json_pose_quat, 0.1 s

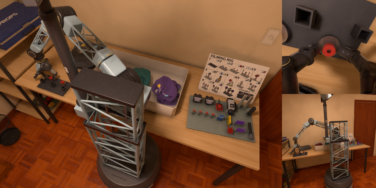R 201 774 48, 1 0 -100, -22 98 0, 36, tips 0 -31 176, 30 121 160, 0 28 178, -30 125 157. Base. Camera -507 -310 1181, 57 22 -79, 36 -93 0
{"arm": {"position": [0.201, 0.774, 0.048], "rotation": [0.003, -0.110, 0.994, -0.002], "gripper": 0.036, "thumb": [0.000, -0.031, 0.176], "index": [0.030, 0.121, 0.160], "middle": [0.000, 0.028, 0.178], "ring": [-0.030, 0.125, 0.157]}, "base": [0.000, 0.000, 0.000]}

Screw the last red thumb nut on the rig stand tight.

{"arm": {"position": [0.201, 0.773, 0.048], "rotation": [0.003, -0.108, 0.994, -0.002], "gripper": 0.034, "thumb": [0.000, -0.029, 0.176], "index": [0.030, 0.125, 0.157], "middle": [0.000, 0.027, 0.178], "ring": [-0.030, 0.124, 0.158]}}
